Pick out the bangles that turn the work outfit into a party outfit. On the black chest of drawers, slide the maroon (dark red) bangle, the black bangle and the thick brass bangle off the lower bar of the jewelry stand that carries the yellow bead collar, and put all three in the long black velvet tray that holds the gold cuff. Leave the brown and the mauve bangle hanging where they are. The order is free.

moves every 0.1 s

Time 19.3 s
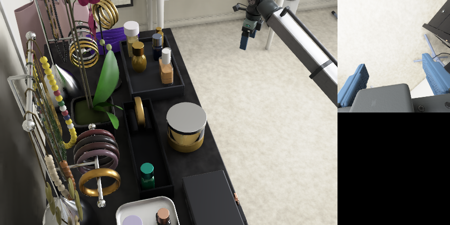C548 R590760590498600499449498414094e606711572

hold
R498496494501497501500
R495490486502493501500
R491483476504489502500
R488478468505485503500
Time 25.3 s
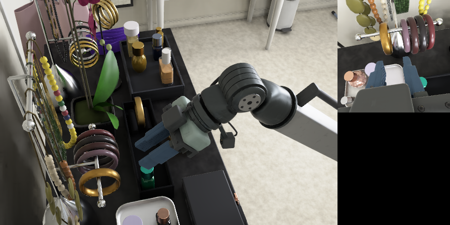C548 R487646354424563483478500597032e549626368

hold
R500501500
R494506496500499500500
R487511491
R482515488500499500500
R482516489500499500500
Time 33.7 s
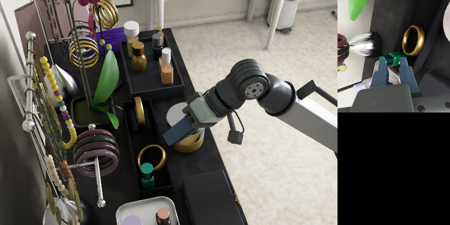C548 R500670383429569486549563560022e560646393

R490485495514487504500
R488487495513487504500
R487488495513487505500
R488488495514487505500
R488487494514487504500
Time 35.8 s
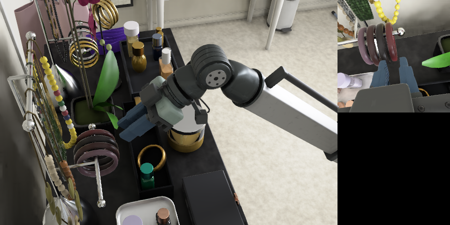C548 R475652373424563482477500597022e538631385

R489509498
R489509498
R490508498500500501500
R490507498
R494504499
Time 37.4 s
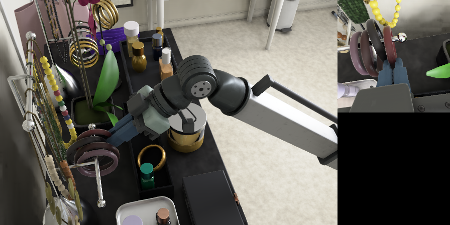C548 R469657372424562482477500597007e533636384

R510493503
R507489509
R501487516
R499491525498501499500
R505497527496504498500
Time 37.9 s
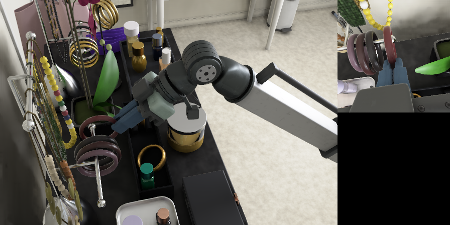C548 R472652378424562482478501597007e535631391

R517500521492508497500
R529499510489511496500
R534499505487513496500
R533500503487513496500
R526502503487512495500
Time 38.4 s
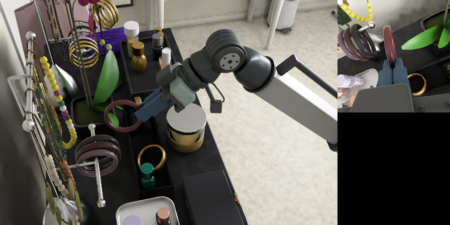C548 R485651385425564484498521598007e548631395

R519505503487512495500
R512507503487513496500
R509509503487513496500
R506510502488513495500
R504510502487513495500
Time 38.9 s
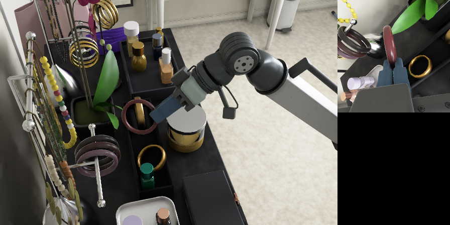C548 R492655387427567486520541589007e553633396

R502510501487513496500
R501511502487513496500
R501512502487513496500
R501512502487513495500
R501512502487512495500
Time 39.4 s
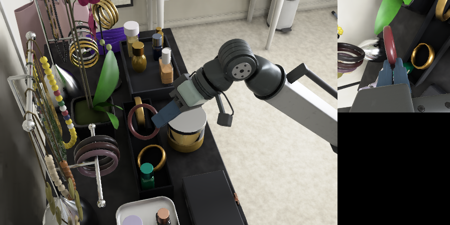C548 R493661387429569487544558568007e553637396

R500512502487512496500
R500512502487513496500
R500513501487513496500
R500513502487513496500
R499514502487513495500
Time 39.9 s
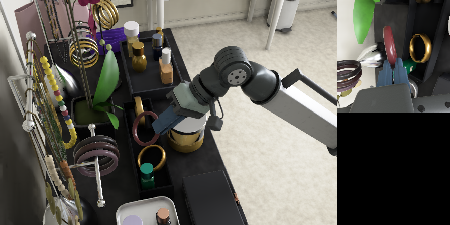C548 R493668388432572486562567540007e552642397

R498516502487513495500
R497518502487513496500
R496518502488512496500
R496517502490510497500
R498510501494506498500
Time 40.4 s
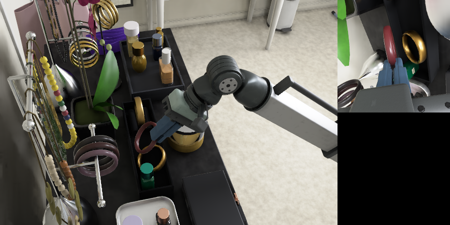C548 R491677389435574485574567506007e549650399

hold
R500500500
hold
R499501500
R498506500
R497512500
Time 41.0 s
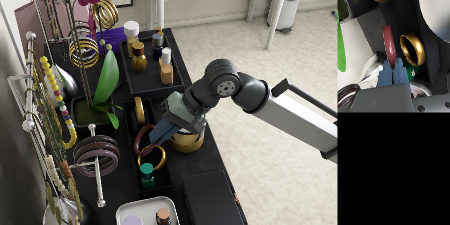C548 R491679389435574484575566503007e549651399

R496514500
R497513500500500500515
R498508500500500500510
hold
hold
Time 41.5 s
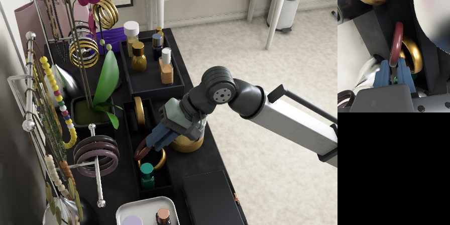C548 R490684389435574484575566503016e548656399

hold
hold
hold
hold
R507497501
R515493503
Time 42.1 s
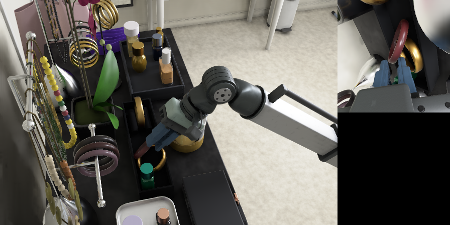C548 R490684390435574484575566504017e548656399

R519490504501499500500
R517489503502498500500
R512485502506494502500
R509481501510490503500
R505479499512487504500
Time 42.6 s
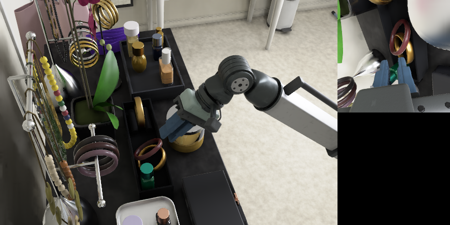C548 R498677391434574485572568515017e556649400

R503480498513487504500
R501482497514487505500
R500483495514486505508
R497485494513487504500
R496487492513487504500
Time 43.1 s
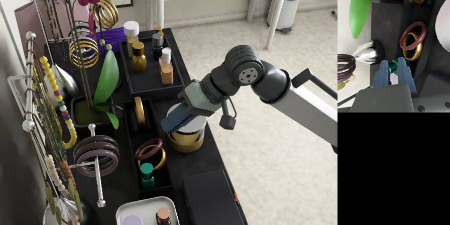C548 R499668389432572486560566546017e557642398

R494490490514487505500
R493491489514487505500
R492491487513486504500
R492492488513486504500
R492493488513487505500
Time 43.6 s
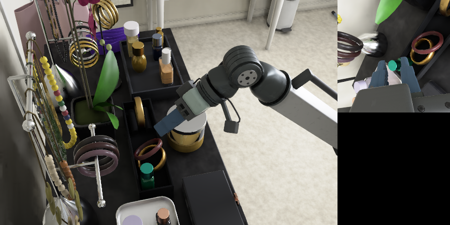C548 R495662383429569486537553576025e555638392

R492493488513487505500
R491492487513487504500
R491492487513487504500
R490492487514487505500
R490493489513487505500
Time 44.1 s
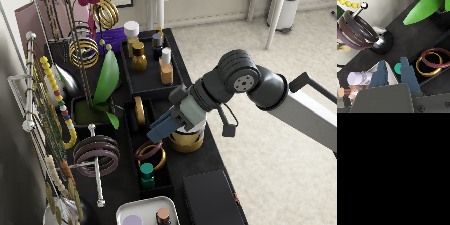C548 R490658376427566486513534593025e552635386

R488493489513487504500
R486492490513487504500
R483492490514486505500
R482493491513487505500
R482493492512488504500
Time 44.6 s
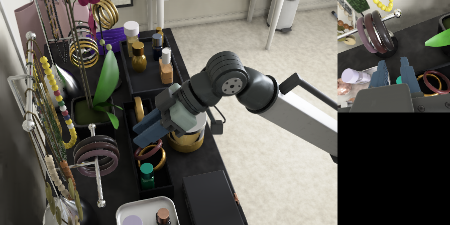C548 R482654371425564484487510599025e545633383

R484493494510490503500
R490496497506494502500
R497499498502498501500
hold
hold
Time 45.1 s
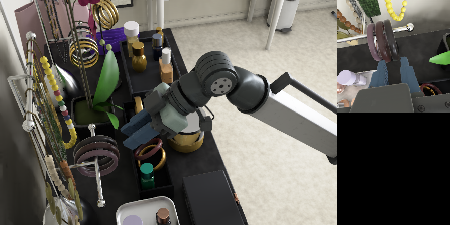C548 R478652369424563483477500597025e541631382

R495503501500497501500
R490507501501494501500
R488510501501495501500
R490509498500498500500
R490509498
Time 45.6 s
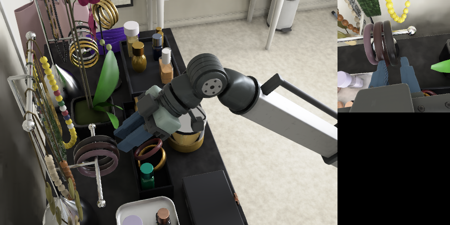C548 R474655369425562479471498596025e537635384

R491507497
hold
hold
R500500500500500500475
hold
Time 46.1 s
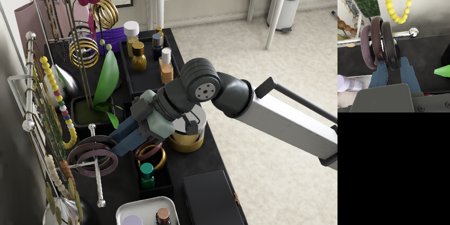C548 R471657368425563478471499596025e534636383

hold
hold
hold
hold
hold
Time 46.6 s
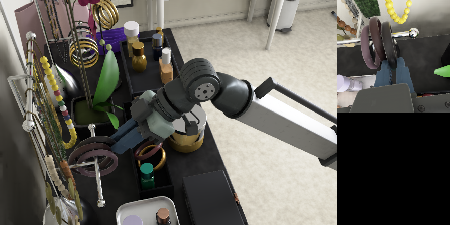C548 R471657368425563478471499596013e534636383

hold
R504495501
R508490504
R506486509500501500500
R500485515499503500500
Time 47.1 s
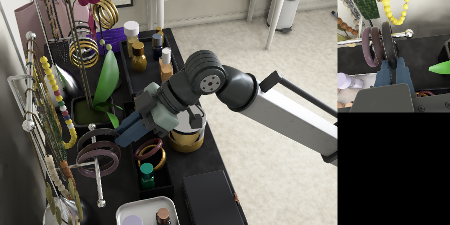C548 R473653371425563479472499596013e536633384

R494490526499503500500
R494497533499504500500
R503500530495507499500
R517499522492510497500
R527499514489512496500
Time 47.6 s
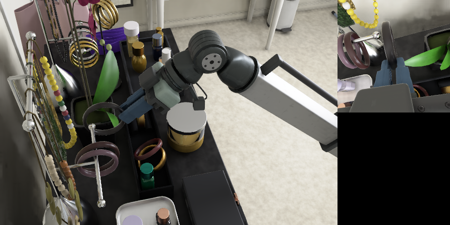C548 R476651385424563483485508598013e538631395

R531499506488513496500
R531500504487513496500
R528501503487513495500
R521504504487513495500
R515505504487513495500
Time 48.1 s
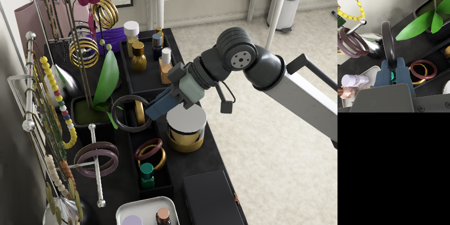C548 R490652387426565486508530595013e551630396

R510507505487513496500
R507508504487513496500
R504509504487513495500
R503510505487513495500
R502510505487513496500
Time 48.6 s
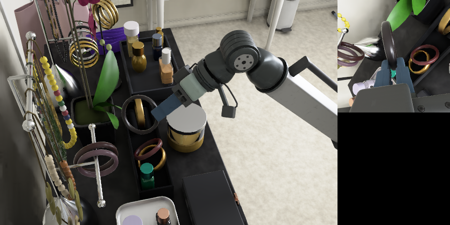C548 R493657389428569487535551578013e553633397

R501511505487513496500
R500511504487513495500
R500510504487513495500
R500510505487513496500
R500511505487513496500
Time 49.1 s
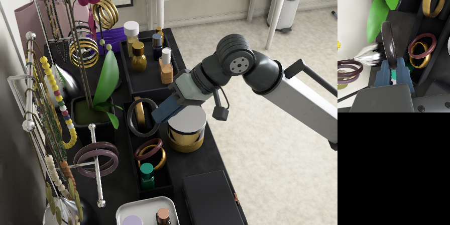C548 R493662392431571487556564553013e552637400

R500512504487513495500
R500512504487514495500
R500512504487514496500
R499513504487513496500
R498515503487513496500
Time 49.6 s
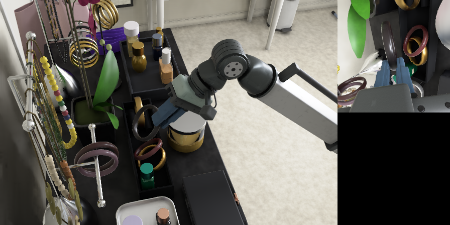C548 R493669394434574487571567520013e551641402

R497517503487513495500
R496518503488512496500
R495517503489511496500
R497510501
R499503500498502499500
